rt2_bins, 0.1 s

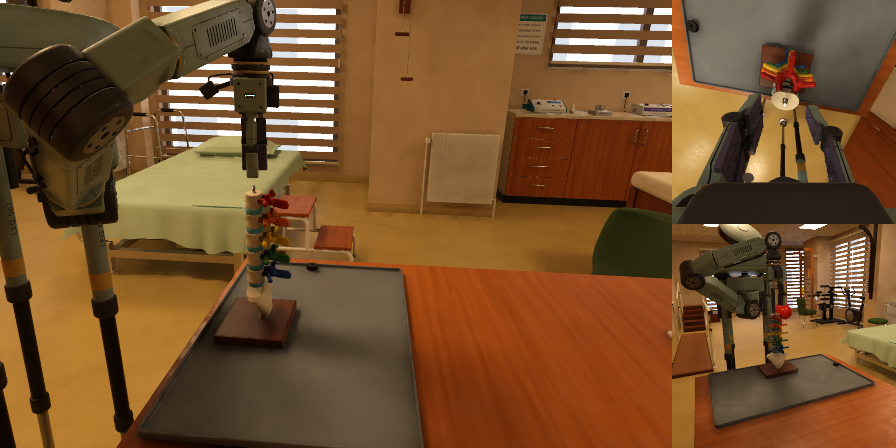R 499 118 332, 0 0 -100, 38 -92 0, 51. Base. Camera 874 -642 501, -26 91 -32, 96 29 2

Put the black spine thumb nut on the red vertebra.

0 128 128 133 128 128 128 146 128 128 128
